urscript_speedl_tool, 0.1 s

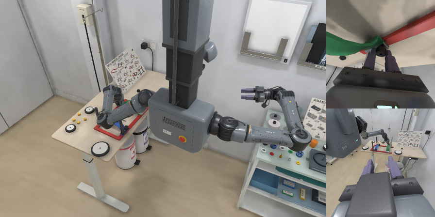R 491 923 1189, -97 15 22, 19 -17 97, 44. L -380 1294 1559, -11 87 49, -98 0 -22, 29. Base. Camera 2228, 0 66 75, 100 1 0

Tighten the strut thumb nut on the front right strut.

speedl(in_tool([0.000, 0.000, 0.000, 0.00, 0.00, 0.00]), a=5) # right
rq_move(135) # right
speedl(in_tool([0.002, 0.001, -0.001, 0.77, 0.01, 1.34]), a=5) # left
rq_move(192) # left
set_base([0.000, 0.000, 0.00])
